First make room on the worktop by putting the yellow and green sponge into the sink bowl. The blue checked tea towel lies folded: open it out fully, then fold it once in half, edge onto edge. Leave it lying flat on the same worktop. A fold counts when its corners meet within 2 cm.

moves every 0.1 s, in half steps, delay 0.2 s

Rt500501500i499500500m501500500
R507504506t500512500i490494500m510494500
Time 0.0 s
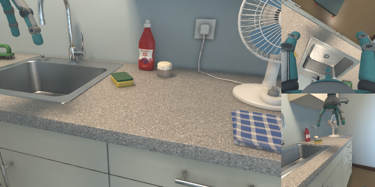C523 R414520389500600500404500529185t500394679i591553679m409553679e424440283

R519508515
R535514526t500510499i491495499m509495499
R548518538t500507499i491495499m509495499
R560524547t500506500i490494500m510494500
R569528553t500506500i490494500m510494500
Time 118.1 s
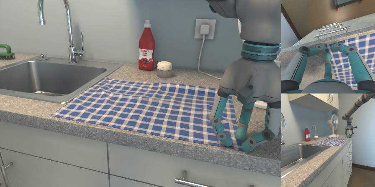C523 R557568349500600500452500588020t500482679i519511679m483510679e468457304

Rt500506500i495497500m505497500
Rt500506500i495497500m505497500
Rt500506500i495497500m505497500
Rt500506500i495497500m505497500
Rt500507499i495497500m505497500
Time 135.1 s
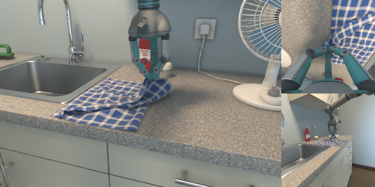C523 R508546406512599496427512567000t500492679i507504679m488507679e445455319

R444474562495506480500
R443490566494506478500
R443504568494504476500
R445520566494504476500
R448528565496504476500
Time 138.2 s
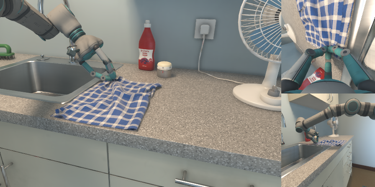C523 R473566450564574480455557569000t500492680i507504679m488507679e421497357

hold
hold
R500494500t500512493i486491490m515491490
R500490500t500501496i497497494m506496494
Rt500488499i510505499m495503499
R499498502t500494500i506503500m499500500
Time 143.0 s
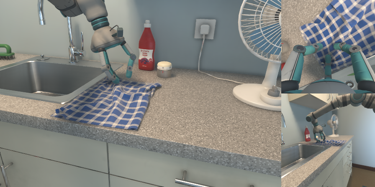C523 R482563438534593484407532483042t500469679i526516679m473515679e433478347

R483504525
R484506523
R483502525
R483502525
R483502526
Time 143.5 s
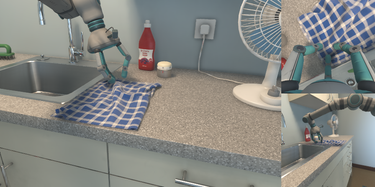C523 R478564445534593484407532483042t500469679i526516679m473515679e431485352

R483500526
R481500526
R481500524
R484496523502500499500
R484486521505502497500
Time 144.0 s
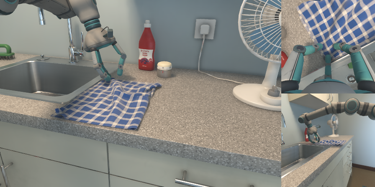C523 R472565452534593484407532483042t500469679i526516679m473515679e429496358

R486472513507502496500
R488464505510502494500
R491464502510504492500
R494472500508504494500
R496484499505502497500
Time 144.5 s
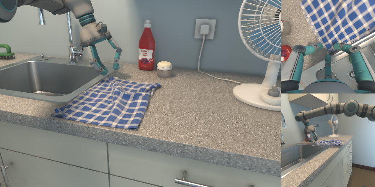C523 R469558456538592489408536487042t500469679i526516679m473515679e426493356

hold
hold
hold
R504500501505510503500
R506500502511520505500
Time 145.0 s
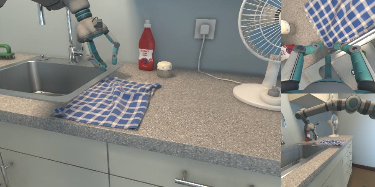C523 R468555456539591492408539489042t500469679i526516679m473515679e426490355

R508502500513526507500
R510502501514528508500
R512502501514530508500
R508502502514530508500
R508504502514528508500
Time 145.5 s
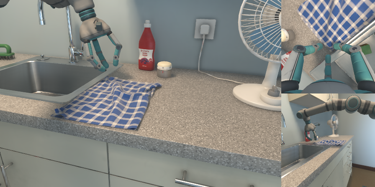C523 R470556456533594494407533514042t500469679i526516679m473515679e429489354

R508502500516528510500
R510504501516528510500
R510502503514528508500i499499500m501500500
R508504500514530508500i500499500
R508502500514530508500
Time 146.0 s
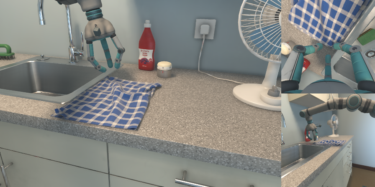C523 R472557457524597500412521543042t500469679i526516679m473515679e432485352

R508502500514528508500
R508502500514528508500
R508504500516528510500
R508506500516528510500i500501500m499500500
R508502500514530508500
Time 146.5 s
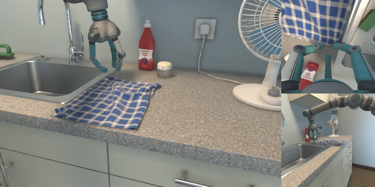C523 R474558457517598508428507569041t500469679i526515679m474515679e435479348

R508502500514530508500
R506504500514528508500
R506504502514526508500
R506512502511518505500
R506516500505510503500
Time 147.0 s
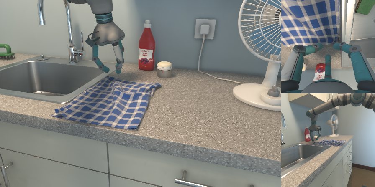C523 R476560458513598518450491586042t500469679i526515679m473515679e437474343

R502518501
R500520500
R500514500
hold
hold
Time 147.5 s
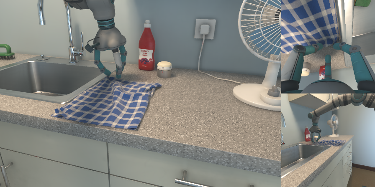C523 R477564458512597521456486589042t500469679i526515679m473515679e437475343

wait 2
R500506500501500502500
R499512502503500503500
R501512502503500503500
R501508502t500499500i501500500m499501500
hold
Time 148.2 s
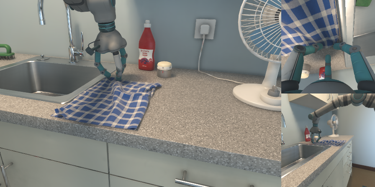C523 R477567459510597522456484589042t500469679i526515679m473515679e438475343

R498502501t500497500i503501500m498501500
R497502503t500497501
Rt500495501i503502500m497502500
R499502504t500495501
R497502503498500499500t500493501i503502500m497502500
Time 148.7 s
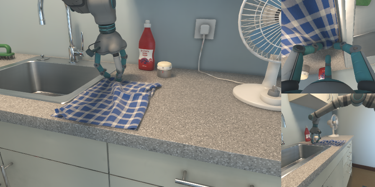C523 R477567459510597523456484589046t500468678i529516679m472516679e438476344

R497502503t500494501
R499502504t500493500i503502500m497502500
R499502502
R498502501t500495501i502501500
R498502501
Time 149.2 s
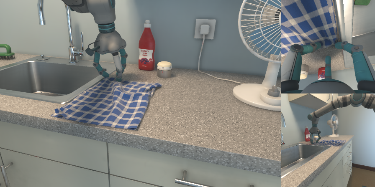C523 R476567460510597522456485589057t500461678i532519679m467519679e437477345

hold
R500494500t500499501
R500484500
R497474503t500501500
R494468509t500503499
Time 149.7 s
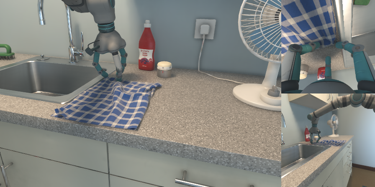C523 R476566460510597521456485589061t500458679i534519679m466520679e437477345

R488468513
R485470519501500498500t500502500
R485478519
R488486513t500501500
R494492507
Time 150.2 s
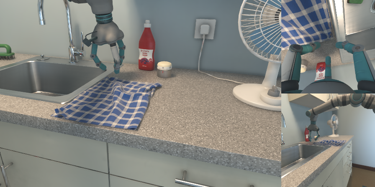C523 R473558464511597522456485589059t500461679i534519679m466520679e436478346

hold
hold
hold
R507498487499496502500t500497500i503502500m497501500
R515498475498490501500t500494500i505503500m495503500
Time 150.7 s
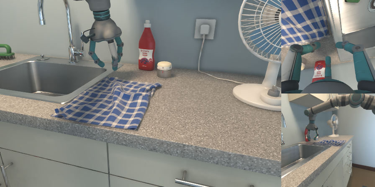C523 R472557465511597522456485589058t500461679i534519679m466520679e435478347

R519498468498488499500t500494500i505503500m495503500
R519498466498488499500t500495500i504502500m495503500
R519496468498488499500t500495500i504502500m496502500
R519498468496488499500t500495500i505503500m495503500
R519498468496486501500t500495500i505503500m495503500
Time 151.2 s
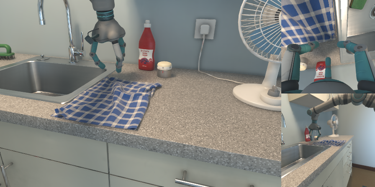C523 R476556458509597522448486584072t500454679i539523679m460523679e438472341

R519498468496486501500t500495500i505503500m495503500
R517498467496488499500t500495500i505503500m495503500
R519498468498488499500t500495500i505503500m496502500
R519498468498488499500t500495500i505503500m496502500
R519498468496488501500t500495500i505503500m495503500
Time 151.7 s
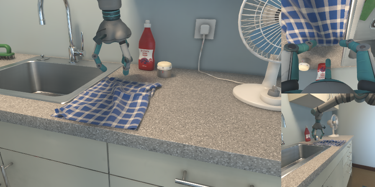C523 R481556449506598520437488577089t500446679i547527679m453527679e440467336

R519498468496488501500t500495500i505503500m495503500
R519498466496488499500t500495500i504502500m495503500
R517498467498488499500t500495500i504503500m495503500
R517500467496488499500t500495500i504503500m495503500
R519502468496486499500t500495500i505503500m495503500
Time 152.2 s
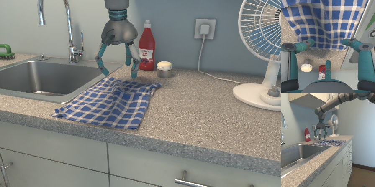C523 R486555440504598518429490569104t500438679i553531679m447531679e442463330

R518506472496486501500t500495500i505502500m496503500
R514512479498490501500t500494500i505503500m495503500
R508518484498494499500t500495500i505503500m495503500
R505518489t500494500i505503500m495503500
R504520493t500495500i505503500m495502500
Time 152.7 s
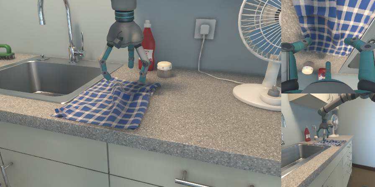C523 R491558432502599516421492561120t500430679i560535679m439535679e444461328

R501520496t500495500i505503500m495502500
R500518500t500495500i505503500m495503500
R500510500t500488500i510506500m490506500
Rt500490500
R500500500
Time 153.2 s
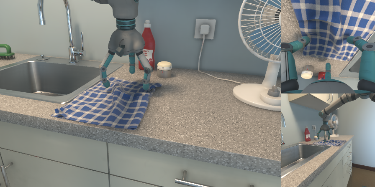C523 R491563431502599515421492561138t500421679i568539679m432539679e444462328

R500500500
hold
hold
hold
hold
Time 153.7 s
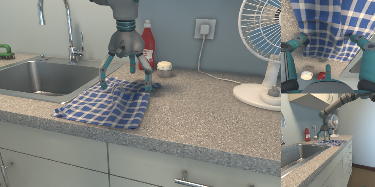C523 R491563431502599515421492561155t500413679i575544679m425543679e444462328

hold
R501506498500504500500
R499512496500506500500
R499512496
R501510498
R500508500
R500506500t500498500i502501500m498501500
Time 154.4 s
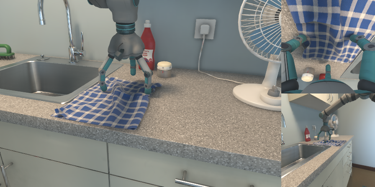C523 R491566430503599515422492563155t500413679i575544679m425543679e444462328

R502502501
R504502501t500496500i503502500m497502500
R504500501500502500500
R504500501t500495500i504502500m497502500
R506500502t500497500
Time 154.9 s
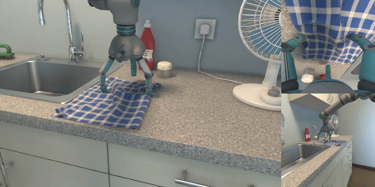C523 R492566430503599515423492563162t500409679i578545679m422545679e444463329

R506500502t500497500i505503499m496502500
R504500501i504502499
R504500501t500497500i504502500m496502500
R501500502t500497500i502501500
Rt500495499i502501500m497502500
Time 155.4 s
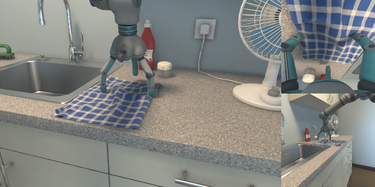C523 R493566431503599515423492563173t500404679i584549679m417548679e445463329

R497498503t500496499
R497498503t500494499i503502500m497502500
R497500503t500497500
Rt500499501
Rt500501501
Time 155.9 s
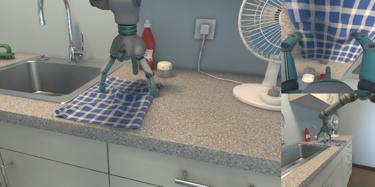C523 R493566431503599515423493563185t500397678i588551679m412551679e445464330

R500496500t500502501
R500486500
R500474500t500501500
R500464500
R500460500
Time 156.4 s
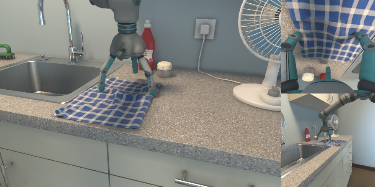C523 R493563432503599515423492563184t500398679i588551679m412551679e444463329

R500462500
R500470500
R500484500
hold
hold
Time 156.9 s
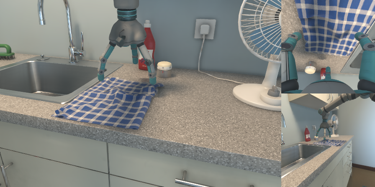C523 R493555432503599515423492563184t500398679i588551679m412551679e444461327

R491500487500498500500t500502500i499499500m501499500
R482498473t500504501i495497502m505497502
R477496463502496501500t500504500i496498500m504498500
R474500458t500503500i496498500
R472498455500496500500t500502499i498499499m502499499
R471498455499496502500t500508499i497498499m503498499
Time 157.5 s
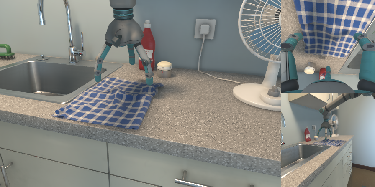C523 R488555425502599516421492561175t500403679i584548680m416548680e441456320

R472498455499496502500t500504500i497498500m503498500
R472498455499496502500t500507500i496497500m504498500
R471498453499496502500t500501500i496497500m504498500
R471498453500496500500t500507500i496498500m509495500
R472498455500496500500t500506500i496498500m504498500
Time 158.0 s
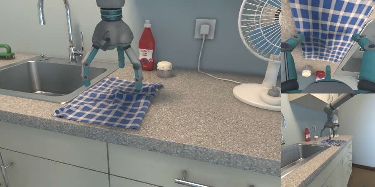C523 R480554413501599517419491558162t500411679i579545679m420546679e436449308

R472498455499496502500t500508500i495498500m504498500
R472498455498496501500t500506500i496498500m504498500
R472498455498496499500t500506500i491495500m508495500
R472498455499494502500t500505500i496497500m504497500
R472498455t500506500i496497500m504497500
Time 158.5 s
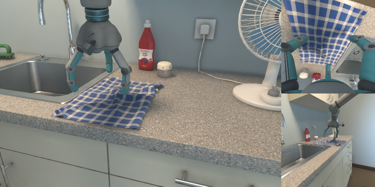C523 R473554400500599517417490555144t500420679i572542679m429542679e432445295

R475502460499496502500i495497500m504498500
R480508468500496500500t500504500m504498500
R489516480t500504500i495498500m504498500
R494520492t500501500i495497500m504498500
R497514497m504498500
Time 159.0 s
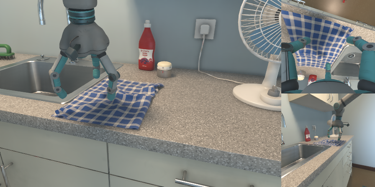C523 R466555389499598518415490552128t500428679i564537679m435537679e430443286

R500504500t500501500m503498500
Rt500502500
Rt500504500i498499500m503498500
Rt500502500i497498500m503498500
Rt500506500i491495500m509495500
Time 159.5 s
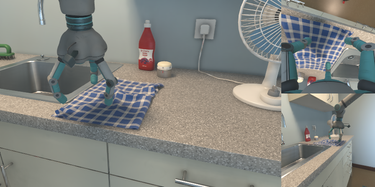C523 R466558389499598518415490552118t500431679i560534679m440534679e430443286

Rt500503500i496498500m504498500
Rt500501500i501501500m499501500
Rt500498500
hold
Rt500499500
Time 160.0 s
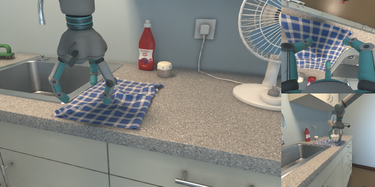C523 R466558389499598518415490552111t500434679i556533679m444533679e430443286

hold
R497502503500492500500
R494508509500480500500
R490514514500472500500
R490514516500470500500
R492514514500472500500
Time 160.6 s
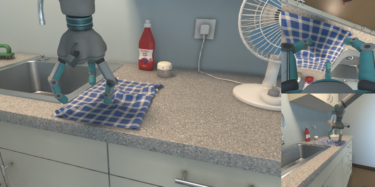C523 R465559390497598517410490543113t500433679i557533679m443533679e430444289

R493516511500478500500
R496516507500486500500
R499516504
R499514502
hold
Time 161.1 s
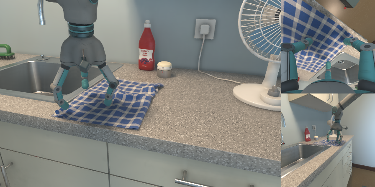C523 R463563393494599516403490524113t500433679i557533679m443533679e431445294

hold
hold
R500506500501500498500
R500510500
R498510499
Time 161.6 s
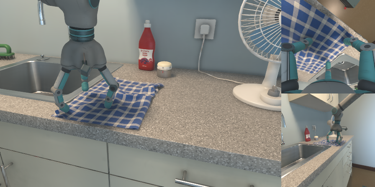C523 R463565393494599516403490524113t500433679i557533679m443533679e431445294

R500506500t500499500i501501500m499500500
R498504499
R496502501t500496500i503502500m497502500
R494500500i504502500
R494500500t500494500i506503500m496503500
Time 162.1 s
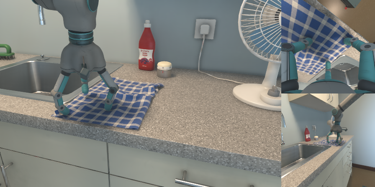C523 R462567393495599516403491524115t500432679i558534679m442534679e431446295

R496500501502500501500t500495500i506503500m497502500
R496500501t500493500i507504500m495502500
R494500500t500494500i507504500
R494500500t500493500i509505500m495502500
R496500501t500494500i508505500m497502500
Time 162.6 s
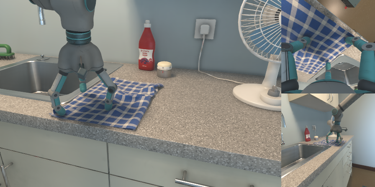C523 R460567394494598517403491524130t500424679i564537679m436537679e431446294

R496502501t500493500i509506500m496503500
R493502502t500494499i508506499
R493502502t500492499i510507499m496503500
R494502500i508506499
R494500500t500493499i508506499m495502500
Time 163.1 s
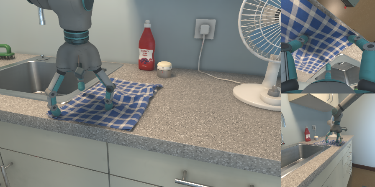C523 R459566394494598516403491524146t500416678i573541679m431540679e431446294

R494500500
R496500501t500495500i506504499m495502500
R496500501t500497500m497502500
R495500503500498500500t500501501i502502500
Ri499500501
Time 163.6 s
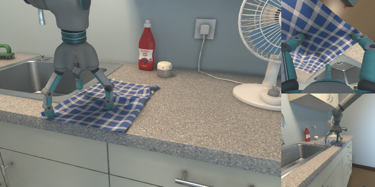C523 R457567394494598517403491524162t500408678i581547678m424543679e430445294

R500498500t500504501m501500500
R500486500t500509501i491494502m507496501
R498472499t500513502i484490503m514492502
R497462497t500514501i481489502m517490501
R493460494t500495500i503501499m493504499
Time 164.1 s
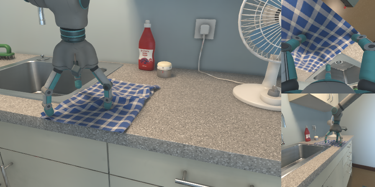C523 R457563394494598517403491523145t500417680i573542680m431540680e430445293

R490464491t500490499i509505498
R490470491
R493484494
Rt500499499
Rt500499500
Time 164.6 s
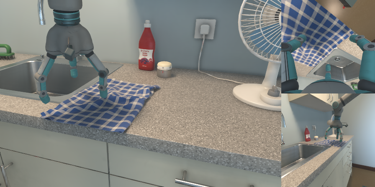C523 R455555393494598517403491523155t500412679i575543679m424544679e429443287

hold
R501500502
R511498511t500501500
R523498523498500501500
R533498538497500503500
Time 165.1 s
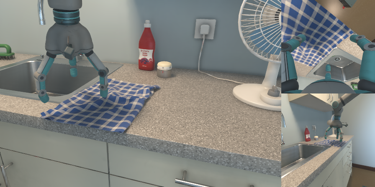C523 R456555394494598517403491523156t500412679i576543679m424544679e429444288

R543496549497500505500
R553494559497500505500
R561494566497500505500
R563496568494500507500
R563494568496498507500
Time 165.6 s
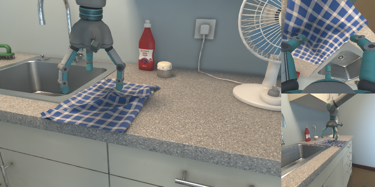C523 R469554408490599512404487523155t500412679i576543679m424544679e435449307

R563496568496498507500
R563494568497500505500
R557496565497500505500
R553496559497500505500
R548502552497500505500
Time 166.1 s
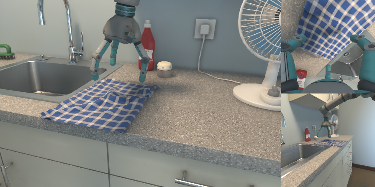C523 R485552427483598507404482523155t500412679i576543679m424544679e447463330

R543506547499500504500
R529516532499500502500
R513528514
R503532503
R500528500
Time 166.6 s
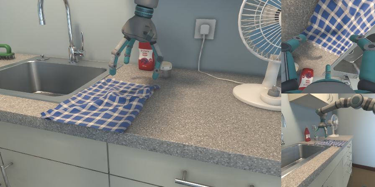C523 R495556437480598504405479523155t500412679i576543679m424544679e455479342

R500518500
hold
R498500499
hold
R500500500
